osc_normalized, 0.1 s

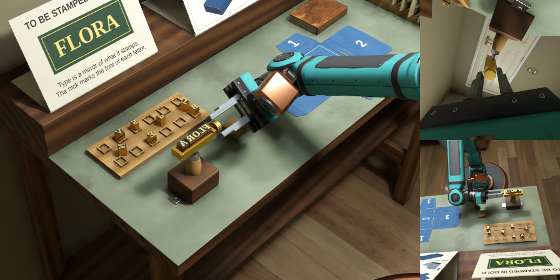R 586 6 126, 34 94 0, -77 28 -57, 29. Base. Camera 218 947 1059, 27 -67 -69, -91 -41 3

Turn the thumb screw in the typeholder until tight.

[0.000, 0.000, 0.000, -0.005, -0.013, -0.002, 0.47, 0.000, 0.000, 0.000]
